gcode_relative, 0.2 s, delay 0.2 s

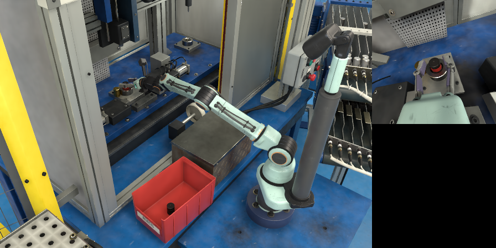R 498 -508 183, 66 -65 -36, -70 -71 -1, 40. Camera 391 811 1017, -8 -77 -63, -99 10 0

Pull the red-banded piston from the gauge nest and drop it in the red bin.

G91 G1 X-0.1 Y-0.2 Z0.6 A-0.4 B0.1 C0.0 S16.0
